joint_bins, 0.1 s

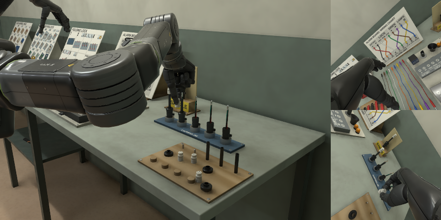R joints 126 80 -101 116 89 -66 6, 472 -341 950, 6 -12 -99, 87 50 -1, 2, tips 16 36 124, 16 60 125, 7 45 62, -10 42 56, -22 42 51. L joints 114 71 -57 108 87 -103 35, 439 361 1104, 0 0 -100, -100 0 0, 96, tips 15 12 123, 21 -106 124, 4 -106 125, -13 -107 122, -28 -104 102. Torso joints 181. Base. Camera -113 -926 1197, 64 70 -32, 74 -68 0

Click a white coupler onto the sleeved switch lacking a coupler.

127 115 129 121 122 126 144 0 128 128 128 128 128 128 128 128 128 128 128 128 128 128 128 128 128 128 128 128 128 128 255 128 128 128 128 128 128 128 128 128 128 128 128 128 128 128 128 128 128 128
